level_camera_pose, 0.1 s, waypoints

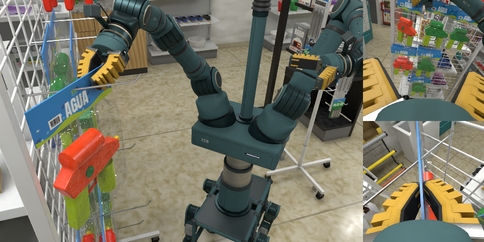R -175 274 552, -33 50 -80, -92 0 38, 1. L 317 343 744, -97 7 -23, -24 -5 97, 87. Camera 1789, 0 56 83, 100 0 0
R456568388467550420408500538001 L579586436403507477476495597087

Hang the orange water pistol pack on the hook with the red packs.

R456568388467550420408500538000
